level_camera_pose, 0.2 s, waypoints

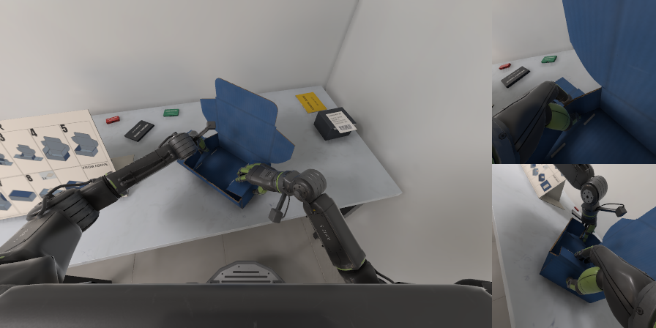R 22 561 292, -18 97 15, -78 -23 59, 54, tips 16 38 124, 21 106 124, 4 107 126, -12 108 121, -28 104 102. L -163 593 493, 33 92 21, 54 1 -84, 0, tips 15 -40 124, 22 -51 126, 7 -52 124, -12 -46 121, -27 -49 109. Base. Head 0 55. Camera 1417, 0 82 57, 100 0 0
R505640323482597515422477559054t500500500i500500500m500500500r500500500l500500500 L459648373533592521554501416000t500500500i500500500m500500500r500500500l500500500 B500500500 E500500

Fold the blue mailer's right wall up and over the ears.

R506642322476596517423471557037t500508498i501495502m500489503l500500501 L459650373532592520553500415000t499466482i496526487m499510494r500499500
